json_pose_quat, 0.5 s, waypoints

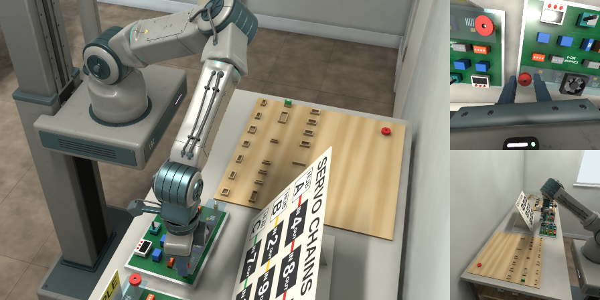R 385 -415 914, 0 0 -100, -17 99 0, 30. Base. Camera 653 -1046 1835, -21 71 -67, 96 28 0
{"arm": {"position": [0.385, -0.415, 0.914], "rotation": [0.001, -0.083, 0.997, 0.000], "gripper": 0.030}, "base": [0.000, 0.000, 0.000]}

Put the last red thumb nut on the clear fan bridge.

{"arm": {"position": [0.385, -0.375, 0.939], "rotation": [0.002, -0.164, 0.986, -0.001], "gripper": 0.034}}
